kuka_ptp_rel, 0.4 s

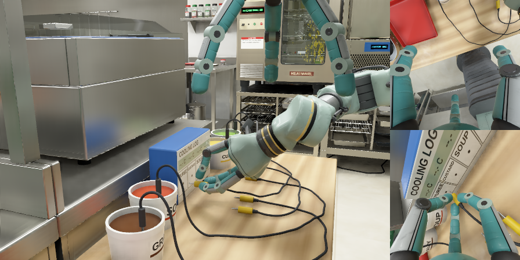R joints 70 41 -85 109 48 -94 -68, 646 -227 51, 79 -15 -59, -58 10 -81, 11, tips 0 -14 147, 12 7 147, -12 7 147. L joints 119 14 -97 75 -104 120 -69, 519 44 288, 0 0 -100, 0 -100 0, 142, tips 0 82 147, 71 -41 147, -71 -41 147. Torso joints 304. Camera 514 453 328, 21 -95 -24, -98 -22 -1

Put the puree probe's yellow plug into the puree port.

R: PTP_REL {A1 0.09, A2 -1.07, A3 0.10, A4 -0.81, A5 0.32, A6 -0.63, A7 0.37}
R: GRIP(0.0)
R: SET_middle({middle_x 0.2, middle_y -0.5, middle_z -1.0})
